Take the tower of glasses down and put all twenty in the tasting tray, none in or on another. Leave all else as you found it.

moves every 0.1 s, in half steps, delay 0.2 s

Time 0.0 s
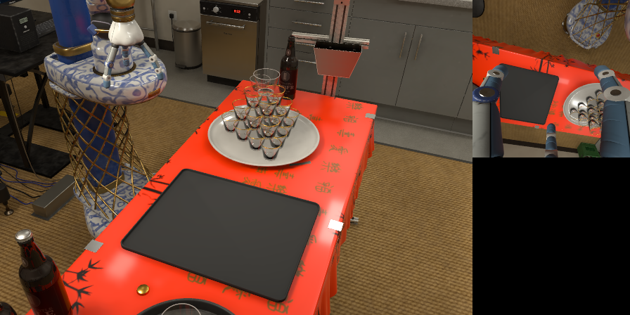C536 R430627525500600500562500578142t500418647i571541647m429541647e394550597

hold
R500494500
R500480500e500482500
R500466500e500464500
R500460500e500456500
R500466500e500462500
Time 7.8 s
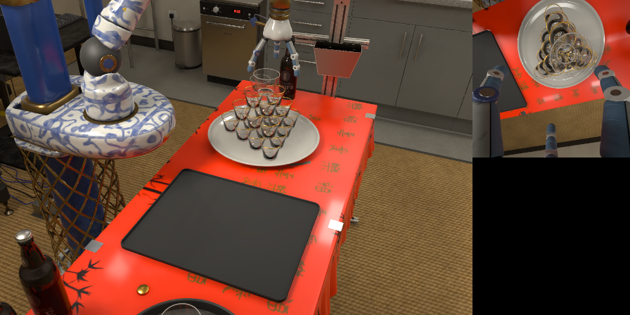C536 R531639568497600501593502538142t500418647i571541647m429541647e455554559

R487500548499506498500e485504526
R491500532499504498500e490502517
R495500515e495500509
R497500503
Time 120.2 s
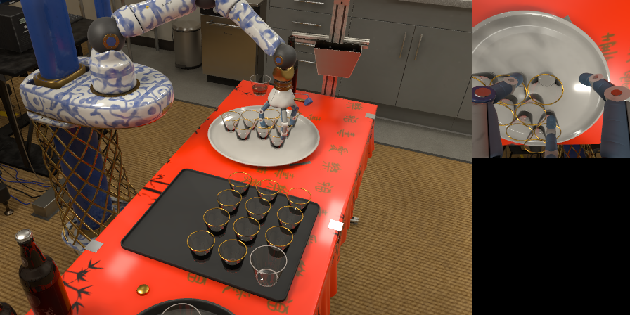C536 R539694566500600500420500440100t500442647i550529647m450529647e477594604

hold
R498514501t500508500i496497500m504497500
R498530501t500513500i491495500m509495500
R500534500500498500500t500512500i490494500m510494500
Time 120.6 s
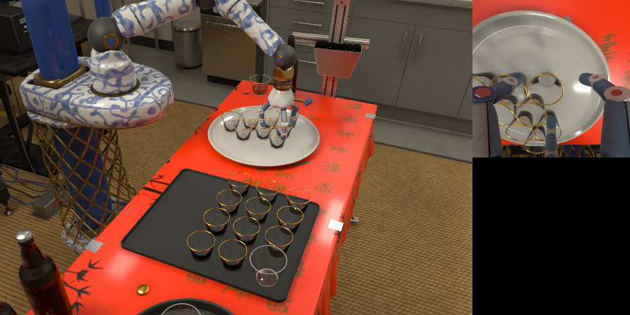C536 R539695566500600500420500440099t500442647i550529647m450529647e477594604

R500530500t500507500i490494500m510494500
R499518498500500500500t500508500i490494500m510494500
R499508498t500511500i490494500m511494500
Rt500499500i489494500m499500500
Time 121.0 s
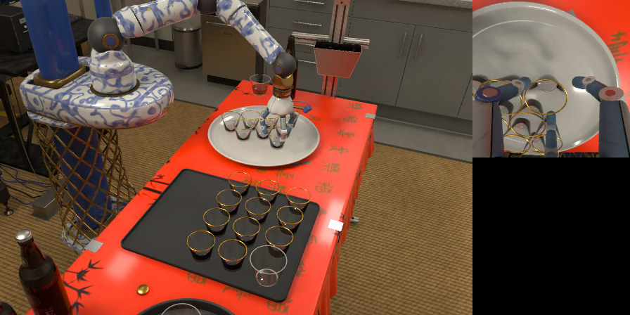C536 R539702566500600500421500439073t500455647i539522647m461522647e479598603

R500502500i489494500
Ri489494499
Rt500506499i498499499m506497499
Rt500510499i497498498m511494498
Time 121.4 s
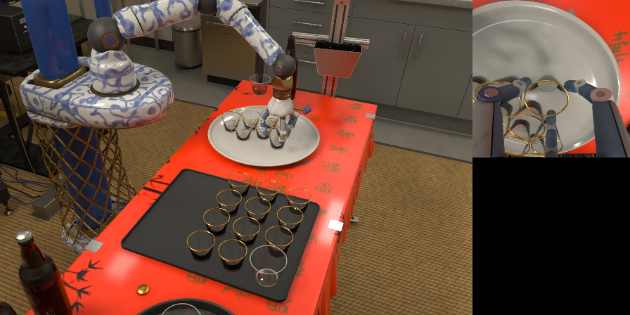C536 R539703566500600500421500439064t500455647i527515647m461522647e479598603

Rt500513497i494496496m515491496
Rt500511498i491495496m513490497
hold
Ri492496497
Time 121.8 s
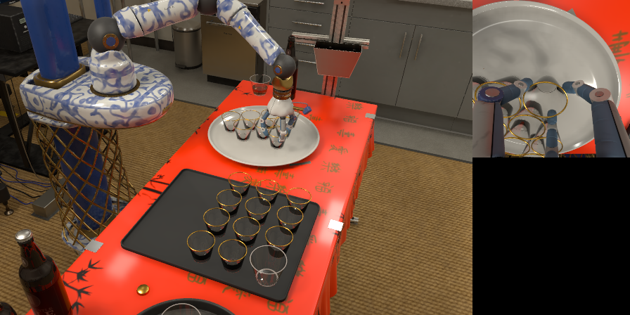C536 R539703566500600500421500439059t500458647i525514646m464523647e479599603

Rm511490497
R500498500
R500486500
R497468497
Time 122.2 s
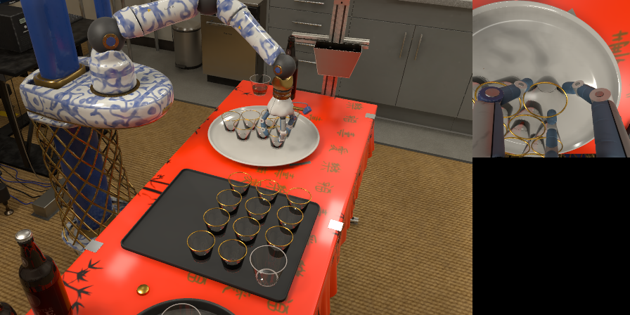C536 R539703566500600500421500439058t500459646i525514645m464522646e479599603

R488448481
R476436462e487456495
R460442441e488454488
R449458426e492456475
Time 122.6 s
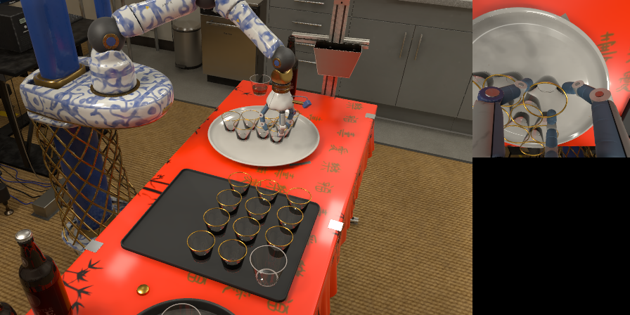C536 R537694563501600500421500439058t500459646i524514645m464522646e478594603

R443474415e496464465
R440484413e499472461
R439490411e501476456
R439494411e504482453
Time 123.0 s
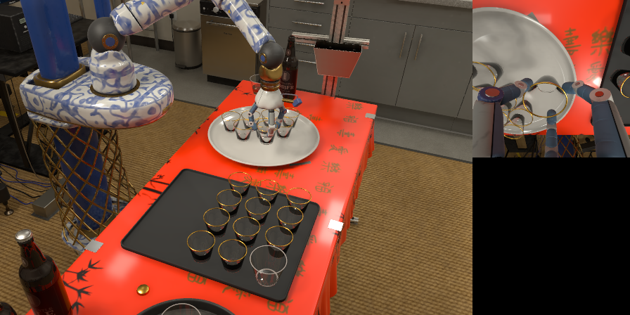C536 R526686547501600500421501439058t500459646i524514645m464522646e475584598

R440496413e504486448
R440494413i493497498m512491497e504488446
R440496413e503492445
R441496412e503494440
